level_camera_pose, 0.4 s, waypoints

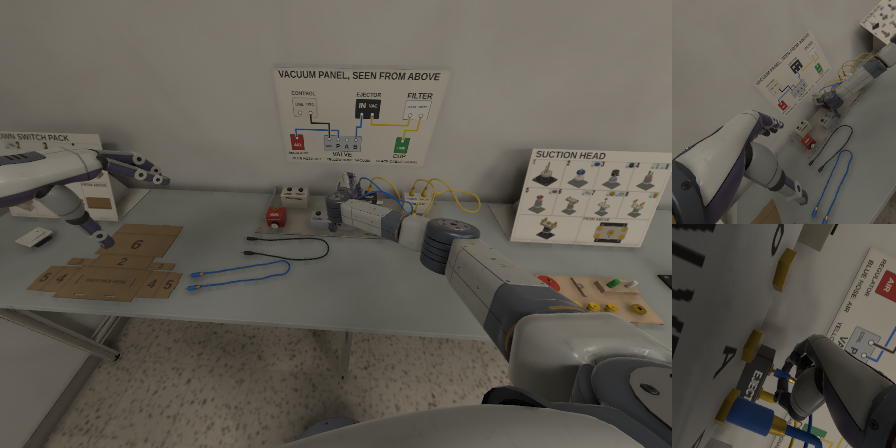R 90 524 706, 76 29 58, -59 -3 80, 0, tips 18 35 106, 19 56 108, 7 45 62, -10 43 56, -22 42 51. L -309 239 267, 16 94 31, -42 35 -84, 96, tips 15 12 123, 21 -106 124, 4 -106 125, -13 -107 122, -28 -104 102. Base. Head -13 46. Camera 616, 0 72 70, 100 0 0
R522631426576529558441497580000t500500500i500500500m500500500r500500500l500500500 L423560317516594531458535416096t500500500i500500500m500500500r500500500l500500500 B500500500 E500500

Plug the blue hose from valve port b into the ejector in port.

R523635427576531557441496580000t504524485i506478481 L423560317516594531458534416096
